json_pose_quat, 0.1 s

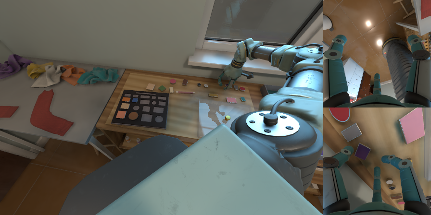R 338 -685 42, 0 0 -100, 17 99 0, 57, tips 0 -67 147, 18 10 147, -18 10 147. L 425 510 343, -1 0 -100, 70 -71 0, 142, tips 0 82 147, 71 -41 147, -71 -41 147. Base. Head -34 54. Camera 85 -41 599, 48 -32 -81, -56 -83 0
{"right": {"position": [0.338, -0.685, 0.042], "rotation": [0.001, 0.084, 0.996, 0.000], "gripper": 0.057, "thumb": [0.000, -0.067, 0.147], "index": [0.018, 0.010, 0.147], "middle": [-0.018, 0.010, 0.147]}, "left": {"position": [0.425, 0.510, 0.343], "rotation": [0.001, -0.925, -0.379, 0.003], "gripper": 0.142, "thumb": [0.000, 0.082, 0.147], "index": [0.071, -0.041, 0.147], "middle": [-0.071, -0.041, 0.147]}, "base": [0.000, 0.000, 0.000], "head": [-0.589, 0.947]}

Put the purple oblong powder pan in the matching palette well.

{"right": {"position": [0.338, -0.686, 0.029], "rotation": [0.002, 0.085, 0.996, -0.001], "thumb": [0.000, -0.068, 0.147]}, "left": {"rotation": [0.000, -0.925, -0.379, 0.003]}}
